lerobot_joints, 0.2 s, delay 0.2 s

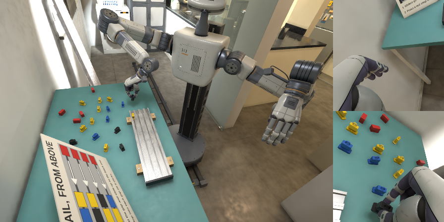R joints 117 36 -125 136 -103 96 -25, 402 -211 83, 0 0 -100, 51 -86 0, 1, tips 15 35 124, 16 57 126, 7 44 63, -10 42 57, -22 41 52. L joints -9 75 47 119 81 -95 18, 407 463 240, 0 0 -100, -100 0 0, 96, tips 15 12 123, 21 -106 124, 4 -106 125, -13 -107 122, -28 -104 102. Torso joints 654. Base. Camera 973 347 663, -66 -37 -66, -54 84 7
{"right_j1.pos": 117.3, "right_j2.pos": 36.4, "right_j3.pos": -124.6, "right_j4.pos": 135.9, "right_j5.pos": -103.1, "right_j6.pos": 96.1, "right_j7.pos": -25.4, "right_grip.pos": 1, "right_thumb_x.pos": 15.2, "right_thumb_y.pos": 35.1, "right_thumb_z.pos": 124.0, "right_index_x.pos": 16.0, "right_index_y.pos": 56.8, "right_index_z.pos": 125.7, "right_middle_x.pos": 6.8, "right_middle_y.pos": 44.4, "right_middle_z.pos": 63.4, "right_ring_x.pos": -10.2, "right_ring_y.pos": 41.8, "right_ring_z.pos": 56.8, "right_little_x.pos": -21.5, "right_little_y.pos": 40.6, "right_little_z.pos": 51.6, "left_j1.pos": -9.0, "left_j2.pos": 74.6, "left_j3.pos": 47.3, "left_j4.pos": 119.5, "left_j5.pos": 80.8, "left_j6.pos": -95.4, "left_j7.pos": 17.8, "left_grip.pos": 100, "left_thumb_x.pos": 15.0, "left_thumb_y.pos": 12.0, "left_thumb_z.pos": 123.1, "left_index_x.pos": 21.1, "left_index_y.pos": -105.7, "left_index_z.pos": 124.2, "left_middle_x.pos": 4.0, "left_middle_y.pos": -106.2, "left_middle_z.pos": 125.3, "left_ring_x.pos": -12.5, "left_ring_y.pos": -106.9, "left_ring_z.pos": 121.5, "left_little_x.pos": -28.1, "left_little_y.pos": -104.4, "left_little_z.pos": 102.2, "t1.pos": 654.2, "forward.pos": 0.0, "left.pos": 0.0, "turn_left.pos": 0.0}

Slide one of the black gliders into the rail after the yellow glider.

{"right_j1.pos": 115.1, "right_j2.pos": 37.8, "right_j3.pos": -127.6, "right_j4.pos": 134.3, "right_j5.pos": -117.5, "right_j6.pos": 87.4, "right_j7.pos": -42.0, "right_grip.pos": 0, "right_thumb_x.pos": 16.3, "right_thumb_y.pos": 47.5, "right_thumb_z.pos": 119.5, "right_index_x.pos": 18.2, "right_index_y.pos": 44.6, "right_index_z.pos": 120.4, "right_middle_x.pos": 6.8, "right_middle_y.pos": 44.9, "right_middle_z.pos": 62.8, "right_ring_x.pos": -10.2, "right_ring_y.pos": 42.8, "right_ring_z.pos": 55.8, "right_little_x.pos": -21.3, "right_little_y.pos": 41.1, "right_little_z.pos": 51.0, "left_j1.pos": -9.0, "left_j2.pos": 74.6, "left_j3.pos": 47.2, "left_j4.pos": 119.4, "left_j5.pos": 80.8, "left_j6.pos": -95.4, "left_j7.pos": 17.8, "left_grip.pos": 100, "left_thumb_x.pos": 15.0, "left_thumb_y.pos": 12.0, "left_thumb_z.pos": 123.1, "left_index_x.pos": 21.1, "left_index_y.pos": -105.6, "left_index_z.pos": 124.2, "left_middle_x.pos": 4.0, "left_middle_y.pos": -106.2, "left_middle_z.pos": 125.3, "left_ring_x.pos": -12.6, "left_ring_y.pos": -106.9, "left_ring_z.pos": 121.5, "left_little_x.pos": -28.2, "left_little_y.pos": -104.4, "left_little_z.pos": 102.2, "t1.pos": 654.2, "forward.pos": 0.1, "left.pos": 0.1, "turn_left.pos": 0.0}
